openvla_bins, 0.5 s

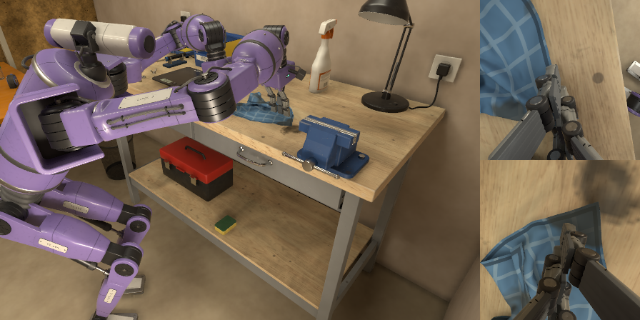R 138 -172 1101, 16 74 65, -66 57 -49, 0. L -44 -188 1144, 20 91 38, -67 40 -62, 0. Camera 1397, 0 -84 -55

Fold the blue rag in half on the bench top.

125 140 120 104 69 112 0 128 128 128 128 128 128 0
